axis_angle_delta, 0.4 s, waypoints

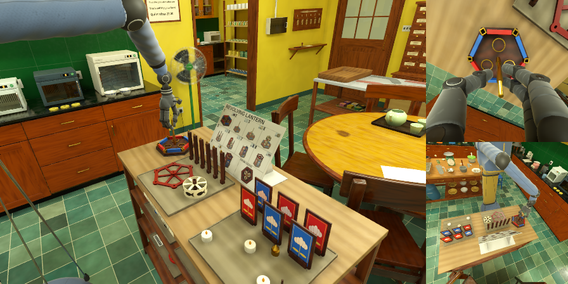R 880 98 142, 1 -1 -100, -90 -43 0, 16, tips 0 -20 176, 15 19 178, -15 18 178. Base. Camera 307 -1088 679, 52 72 -45, 80 -60 -5

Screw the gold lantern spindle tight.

position: -0.4 -0.4 0.1; rotation: 0.00 0.01 1.00 46.8; gripper: 1.6; thumb: 0.0 0.0 0.0; index: 0.0 0.0 0.0; middle: 0.0 -0.1 0.0
base: 0.0 0.0 0.0
